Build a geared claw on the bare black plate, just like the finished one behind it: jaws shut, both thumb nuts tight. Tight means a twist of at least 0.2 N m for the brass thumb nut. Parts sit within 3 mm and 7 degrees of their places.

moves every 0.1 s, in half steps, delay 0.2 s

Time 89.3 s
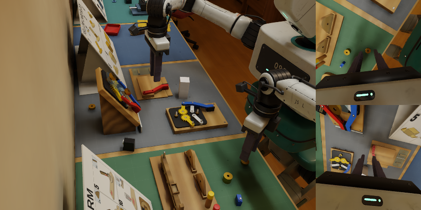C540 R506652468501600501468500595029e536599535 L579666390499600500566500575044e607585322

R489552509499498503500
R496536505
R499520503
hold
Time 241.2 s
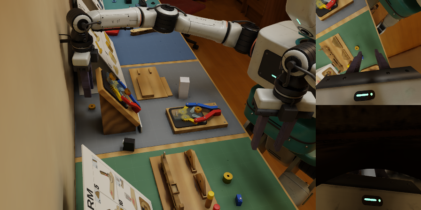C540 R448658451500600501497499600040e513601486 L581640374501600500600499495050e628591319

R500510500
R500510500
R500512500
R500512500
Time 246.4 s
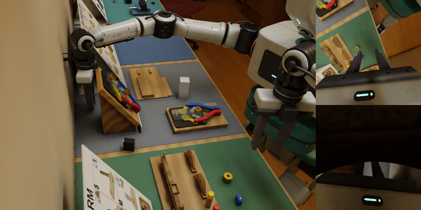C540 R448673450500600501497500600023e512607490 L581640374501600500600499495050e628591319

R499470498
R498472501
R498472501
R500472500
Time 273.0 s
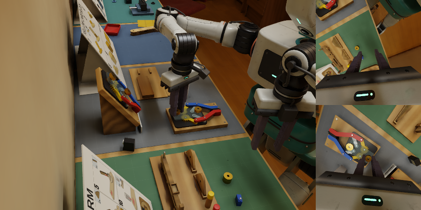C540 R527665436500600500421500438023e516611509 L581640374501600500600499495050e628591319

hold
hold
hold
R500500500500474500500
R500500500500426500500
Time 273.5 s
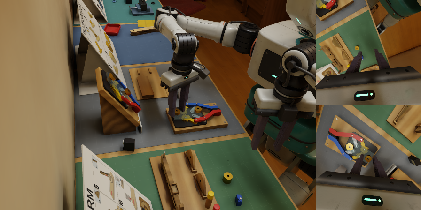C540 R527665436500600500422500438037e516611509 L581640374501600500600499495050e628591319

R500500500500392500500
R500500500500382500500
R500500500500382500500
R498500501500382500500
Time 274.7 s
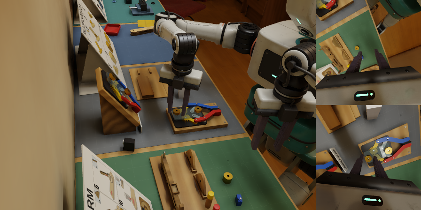C540 R527665437500600500598500480037e515616508 L581640374501600500600499495050e628591319

R500500500500408500500
R500500500500456500500
hold
hold
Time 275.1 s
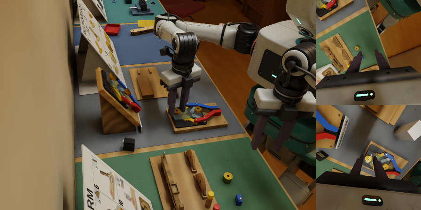C540 R526665436500600500581500558037e515617508 L581640374501600500600499495050e628591319

hold
hold
R500500500500500500496
hold
hold
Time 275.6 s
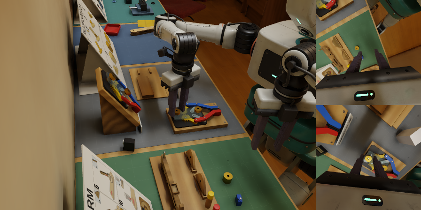C540 R526665436500600500578500562037e515617508 L581640374501600500600499495050e628591319

R500500500500502500496
hold
R500500500500500500496
hold
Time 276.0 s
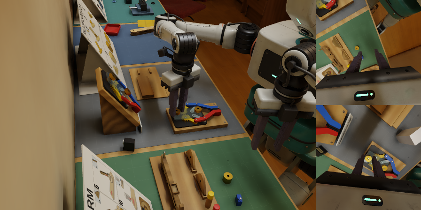C540 R526665436500600500579500562030e515617508 L581640374501600500600499495050e628591319

R500500500500500500496
hold
R500500500500500500496
hold
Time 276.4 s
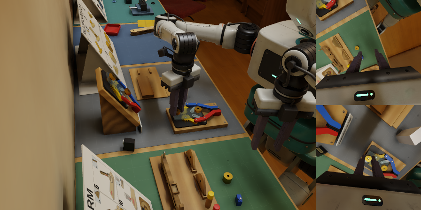C540 R526665436500600500579500562023e515617508 L581640374501600500600499495050e628591319

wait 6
R500500500500518500500
R500500500500550500500
R500502500500570500500
R500502500500578500500
R500500500500578500500
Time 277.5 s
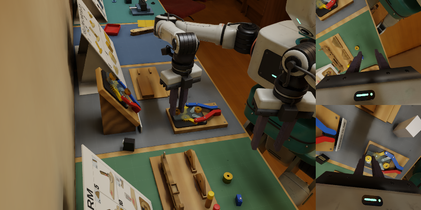C540 R527665436500600500591500541023e515617508 L581640374501600500600499495050e628591319

R500500500500578500500
R500500500500578500500
R500500500500580500500
R500500500500580500500
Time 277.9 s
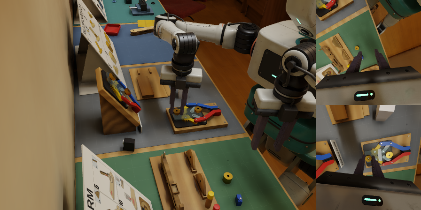C540 R527665437500600500599500483023e515617508 L581640374501600500600499495050e628591319

R500500500500578500500
R500500500500578500500
R500500500500578500500
R500500500500578500500
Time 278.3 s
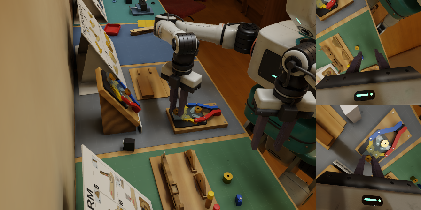C540 R527665437500600500572500430023e515617508 L581640374501600500600499495050e628591319

R500500500500580500500
R500500500500580500500
R500500500500578500500
R500500500500578500500
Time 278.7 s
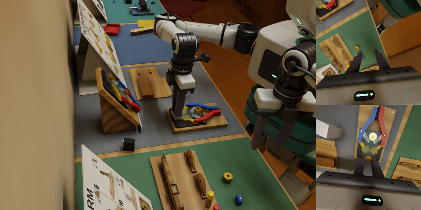C540 R527665436500600500519500402023e515617508 L581640374501600500600499495050e628591319

R500500500500578500500
R500500500500578500500
R500500500500580500500
R500500500500580500500
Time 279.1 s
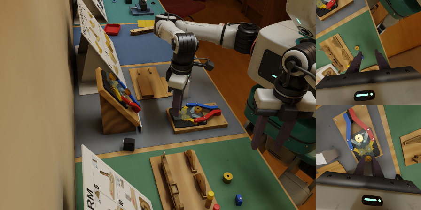C540 R527665436500600500461500408023e515617508 L581640374501600500600499495050e628591319

R500500500500560500500
R500500500500528500500
hold
hold
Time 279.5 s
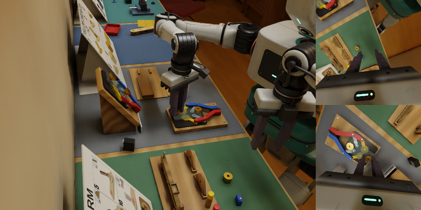C540 R527665436500600500422500437023e515617508 L581640374501600500600499495050e628591319

R500500500500500500514
hold
hold
hold
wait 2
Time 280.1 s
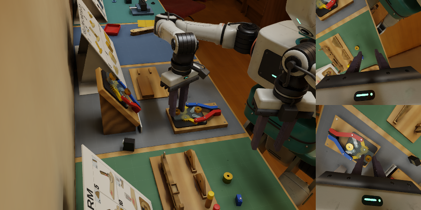C540 R527665436500600500422500438037e515617508 L581640374501600500600499495050e628591319

hold
R500500500500474500500
R500500500500426500500
R500500500500392500500
R500500500500382500500
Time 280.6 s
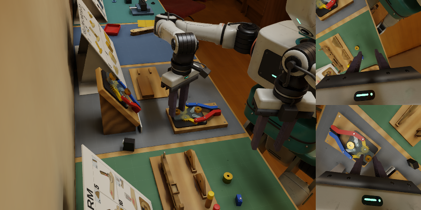C540 R527665436500600500432500427037e515617508 L581640374501600500600499495050e628591319

R500500500500382500500
R500500500500382500500
R500500500500382500500
R500500500500382500500
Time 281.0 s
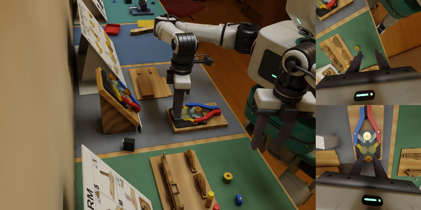C540 R527665436500600500514500401037e515618507 L581640374501600500600499495050e628591319

R500500500500382500500
R500500500500380500500
R500500500500380500500
R500500500500382500500
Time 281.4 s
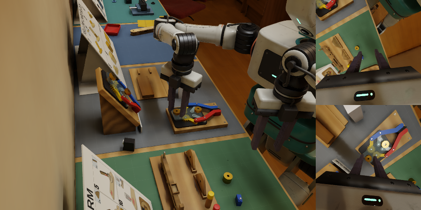C540 R527665437500600501586500449037e515620507 L581640374501600500600499495050e628591319

R500500500500382500500
R498500501500382500500
R498500501500408500500
R500500500500456500500
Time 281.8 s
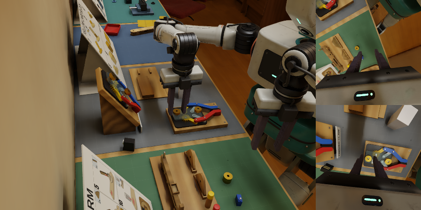C540 R527665436500600500593500536037e515621506 L581640374501600500600499495050e628591319

hold
hold
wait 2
R500502500500500500496
hold
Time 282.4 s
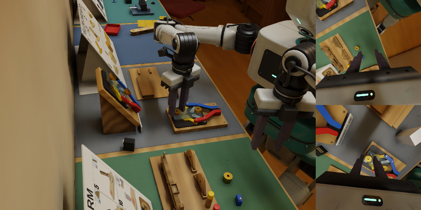C540 R526665436499600500578500562037e515622506 L581640374501600500600499495050e628591319

R500500500
hold
hold
R500500500500500500496
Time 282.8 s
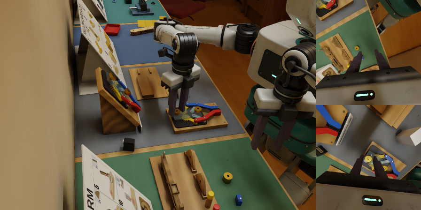C540 R526665436499600500578500562034e515622507 L581640374501600500600499495050e628591319

hold
R500500500500500500496
hold
R500500500500500500496
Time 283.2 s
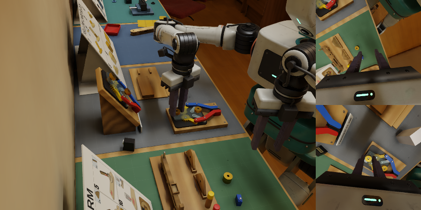C540 R526665436499600500578500562025e515622506 L581640374501600500600499495050e628591319

hold
R500500500500500500496
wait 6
R500500500500518500500
R500500500500550500500
